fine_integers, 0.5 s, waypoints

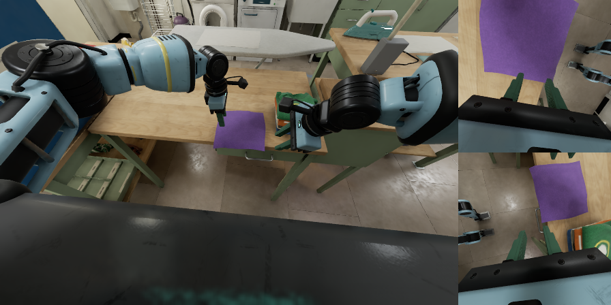R 463 -118 958, 26 34 -90, 96 0 28, 34. L 598 75 898, 0 -10 -99, -100 0 0, 44. Base. Head 6 57. Camera 170 7 1326, 54 5 -84, 10 -100 0
46299,-11775,95836,-20755,-21910,-6775,3407,59812,7471,89821,21721,-21653,1161,4427,0,0,0,990,10005

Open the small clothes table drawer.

45759,-10858,79309,-21806,-24537,-13145,3407,59813,7463,89822,21720,-21654,1161,4435,-1,6,0,990,10001
